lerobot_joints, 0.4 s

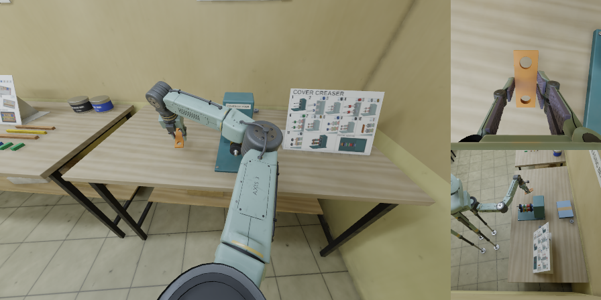R joints 35 101 -81 88 80 -88 -119, 865 80 98, 39 -6 -92, -14 -99 0, 39. Torso joints 618. Base. Head -12 40. Camera 239 -17 507, 75 -15 -64, -20 -98 0
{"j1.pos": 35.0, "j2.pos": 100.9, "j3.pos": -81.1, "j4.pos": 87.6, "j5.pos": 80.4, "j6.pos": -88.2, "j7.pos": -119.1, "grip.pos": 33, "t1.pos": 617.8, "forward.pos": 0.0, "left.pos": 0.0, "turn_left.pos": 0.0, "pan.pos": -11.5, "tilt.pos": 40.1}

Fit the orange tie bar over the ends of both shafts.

{"j1.pos": 38.6, "j2.pos": 103.8, "j3.pos": -81.8, "j4.pos": 103.3, "j5.pos": 68.8, "j6.pos": -84.3, "j7.pos": -105.4, "grip.pos": 24, "t1.pos": 619.2, "forward.pos": 0.0, "left.pos": 0.0, "turn_left.pos": 0.0, "pan.pos": -11.5, "tilt.pos": 40.1}
